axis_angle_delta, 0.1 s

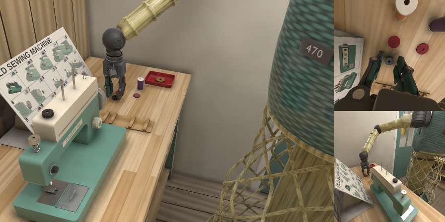R 306 -731 36, 0 0 -100, -77 64 0, 37. Base. Camera 634 264 694, -41 -70 -58, -89 45 9

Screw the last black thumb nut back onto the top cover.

position: 0.0 0.2 0.0; rotation: 0.68 0.64 -0.36 0.1
base: 0.0 0.0 0.0
